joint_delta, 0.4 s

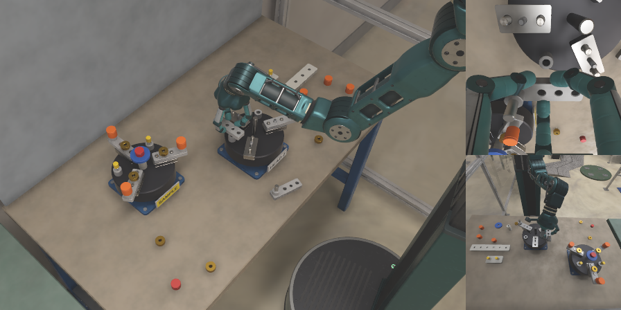R joints -7 22 85 -28 -79 -131, 554 14 163, 2 4 -100, -74 67 2, 30, tips 0 -19 150, 16 9 150, -28 16 152. Torso joints 842. Camera 120 824 1221, 28 -53 -80, -88 -48 1

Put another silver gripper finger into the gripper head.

R572521458535553442485t500506497i489494494m518490493
